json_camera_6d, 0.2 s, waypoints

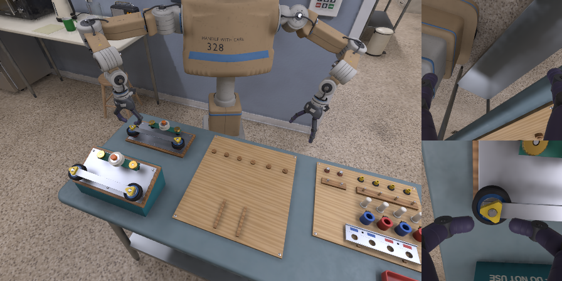R -360 -77 1028, 0 70 71, 94 24 -23, 37, tips 0 -27 130, 0 26 131. L 430 -50 1088, -24 75 62, 37 66 -65, 126, tips 0 75 146, 0 -74 147. Base. Camera 1653, 0 -70 -71
{"right": {"position": [-0.360, -0.077, 1.028], "rotation": [0.334, -0.672, 0.661, 0.942, 0.241, -0.232], "gripper": 0.037, "thumb": [0.000, -0.027, 0.130], "index": [0.000, 0.026, 0.131]}, "left": {"position": [0.430, -0.050, 1.088], "rotation": [0.897, -0.075, 0.435, 0.372, 0.661, -0.652], "gripper": 0.126, "thumb": [0.000, 0.075, 0.146], "index": [0.000, -0.074, 0.147]}, "base": [0.000, 0.000, 0.000]}

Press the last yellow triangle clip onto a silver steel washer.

{"right": {"position": [-0.360, -0.077, 1.028], "rotation": [0.285, -0.684, 0.672, 0.959, 0.206, -0.197], "gripper": 0.038, "thumb": [0.000, -0.028, 0.130], "index": [0.000, 0.027, 0.131]}, "left": {"position": [0.430, -0.051, 1.088], "rotation": [0.897, -0.075, 0.435, 0.372, 0.661, -0.652], "gripper": 0.126, "thumb": [0.000, 0.075, 0.146], "index": [0.000, -0.074, 0.147]}, "base": [0.000, 0.000, 0.000]}
